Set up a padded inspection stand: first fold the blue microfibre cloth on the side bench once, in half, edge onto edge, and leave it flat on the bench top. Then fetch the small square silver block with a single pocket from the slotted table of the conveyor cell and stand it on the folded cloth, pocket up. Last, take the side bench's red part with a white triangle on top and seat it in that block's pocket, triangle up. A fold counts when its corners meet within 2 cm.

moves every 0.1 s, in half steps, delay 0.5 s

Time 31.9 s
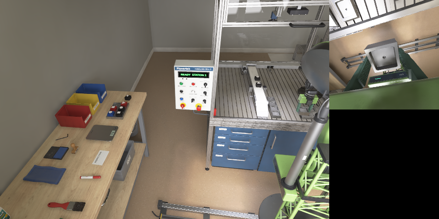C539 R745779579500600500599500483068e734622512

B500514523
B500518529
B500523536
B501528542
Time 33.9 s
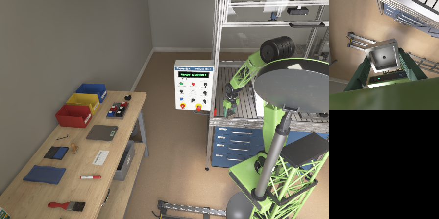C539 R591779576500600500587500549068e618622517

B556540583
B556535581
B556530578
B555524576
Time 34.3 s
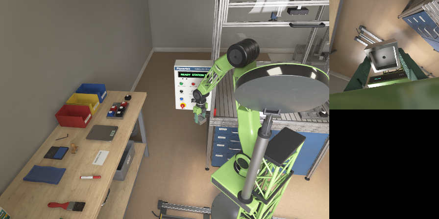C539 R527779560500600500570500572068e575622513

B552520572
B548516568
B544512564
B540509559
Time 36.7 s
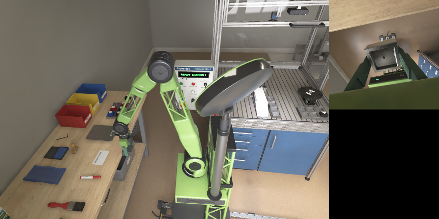C539 R415779495500600500509500600068e484623489

R395498480501502502500
R395498480
R393498480
R393500480498502501500
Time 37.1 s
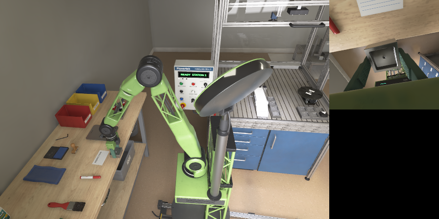C539 R394779491501600500510500600068e469628488

R395500480
R395500480
R395498480
R395498482501502502500
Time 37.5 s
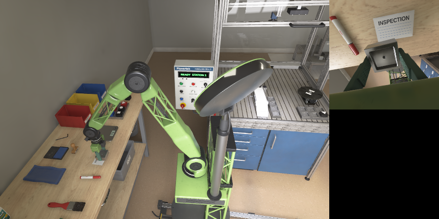C539 R371779486500600500511500599068e453635486

R393498482
R393500480
R395500480
R395500480501502502500
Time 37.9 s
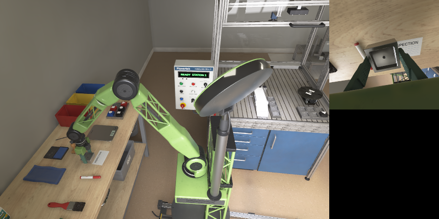C539 R348779481501600500512500599068e438643484

R393498480
R393502480
R395508482500502500500
R400514482
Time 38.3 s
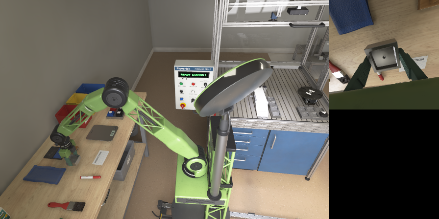C539 R325779477501600500513500599068e423654481

R403522481
R414534483
R428544487
R450544491
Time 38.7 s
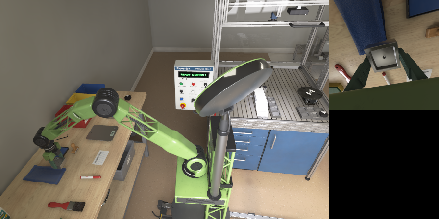C539 R303780473501600500514500599068e407668479

R471536494
R489520497
hold
hold
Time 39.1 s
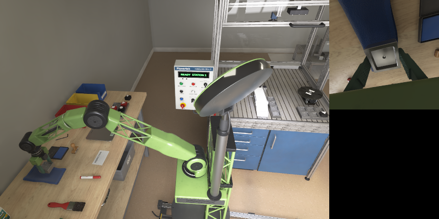C539 R283788469501600500514500599068e393685476

hold
R500506500
R500514500
R500516500
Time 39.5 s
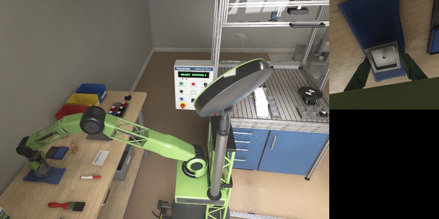C539 R280792468500600500514500599068e389690476

R500508500
R500504500
R500504500
hold
hold
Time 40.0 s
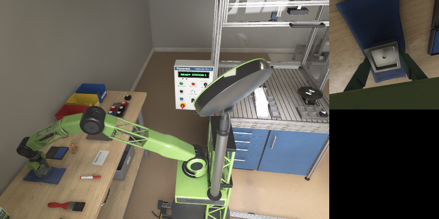C539 R280795468500600500514500599068e388691476

R500502500500500500519
hold
R500500500
hold
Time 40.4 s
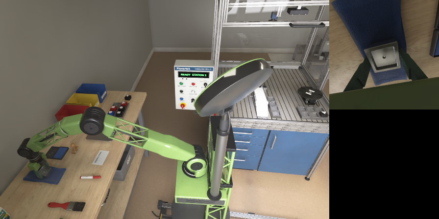C539 R280796468500600500514500599068e388692476

R500496500
R500476500
R500450500500500500471
R502424499
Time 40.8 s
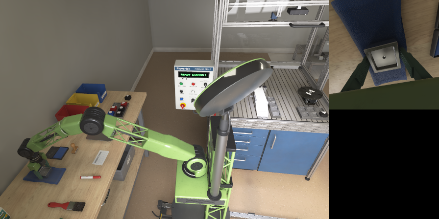C539 R280796468500600500514500599088e388692476

R503410503
R515414525500496500500
R529432552500492500500
R542462575500486500500
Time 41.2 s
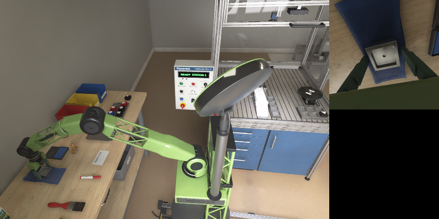C539 R280789468500600500514500599079e389690476

R550482583500482500500
R554494589500482500500
R553498591499482498500
R553500591499482498500
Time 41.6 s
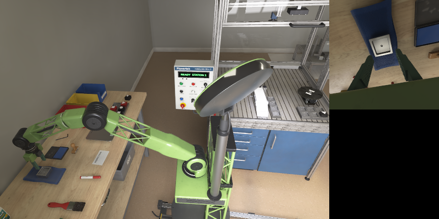C539 R283774474500600500512500599058e395682479

R553502591500482500500
R555500591500482500500
R553500591500482500500
R553500591502482499500
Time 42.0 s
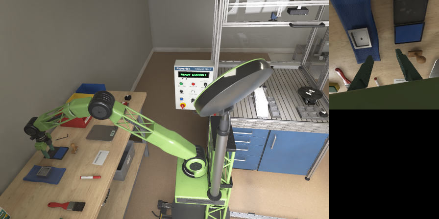C539 R294771492500600500498500600058e404672489

R553498591502484499500
R554498589500484500500
R552500589500482500500
R552500587500482500500
